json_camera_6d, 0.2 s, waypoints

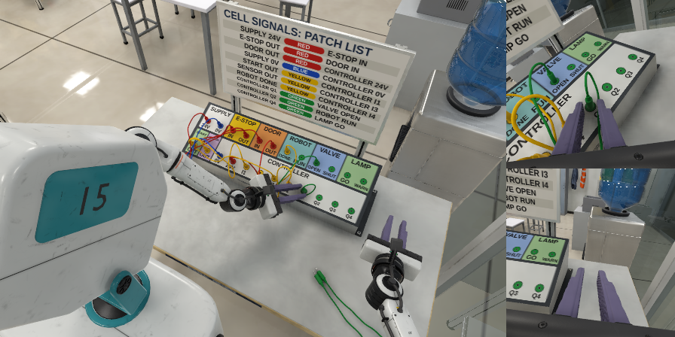R 389 150 912, 44 -44 79, 89 37 -29, 23. L 150 75 1089, 80 -6 60, 32 88 -34, 23. Base. Camera 981, 0 -62 -79
{"right": {"position": [0.389, 0.150, 0.912], "rotation": [0.162, -0.820, -0.549, 0.885, 0.366, -0.286], "gripper": 0.023}, "left": {"position": [0.150, 0.075, 1.089], "rotation": [0.508, -0.467, -0.724, 0.321, 0.882, -0.344], "gripper": 0.023}, "base": [0.000, 0.000, 0.000]}

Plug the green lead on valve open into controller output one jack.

{"right": {"position": [0.389, 0.150, 0.913], "rotation": [0.157, -0.817, -0.555, 0.884, 0.367, -0.289], "gripper": 0.023}, "left": {"position": [0.109, 0.077, 1.058], "rotation": [0.513, -0.467, -0.721, 0.322, 0.883, -0.343], "gripper": 0.023}, "base": [0.000, 0.000, 0.000]}
